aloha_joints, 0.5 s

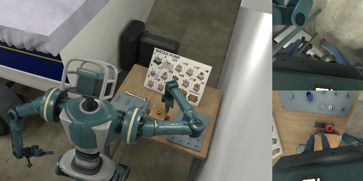R joints 71 72 -71 111 -95 93 115, 407 -346 930, 0 0 -100, -97 -23 0, 23. L joints 5 57 -119 63 -104 -66 -159, 82 390 557, 61 -46 -64, 18 87 -46, 110. Torso joints 382. Base. Camera -761 -391 2283, 67 15 -72, 27 -96 6
[0.092, 0.997, -2.084, 1.104, -1.807, -1.153, -2.776, 1.00, 1.242, 1.252, -1.247, 1.943, -1.658, 1.618, 2.008, 0.21, 0.382, 0.000, 0.000, 0.000]

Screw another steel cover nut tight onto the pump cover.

[0.091, 0.996, -2.084, 1.101, -1.807, -1.154, -2.775, 1.00, 1.242, 1.248, -1.250, 1.940, -1.662, 1.619, 0.806, 0.21, 0.382, 0.000, 0.000, 0.000]
